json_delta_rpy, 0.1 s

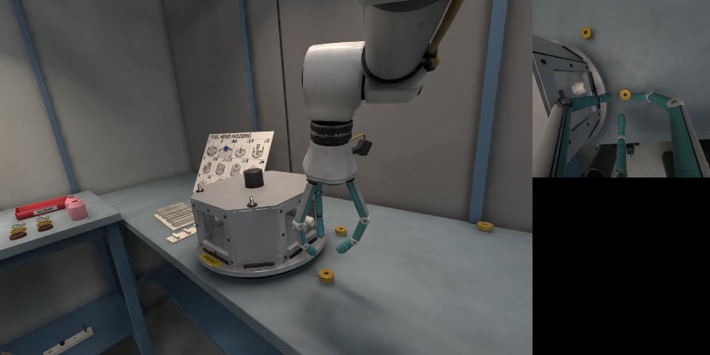R 523 -344 86, 14 18 -97, -68 -70 -23, 43, tips 0 -27 200, 24 14 200, -24 14 200. Base. Camera 170 -572 328, 67 70 -25, 70 -71 -10

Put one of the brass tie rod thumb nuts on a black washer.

{"arm": {"position": {"x": 0.9, "y": 1.0, "z": -8.7}, "rotation": {"roll": -0.9, "pitch": 1.3, "yaw": -2.2}}}
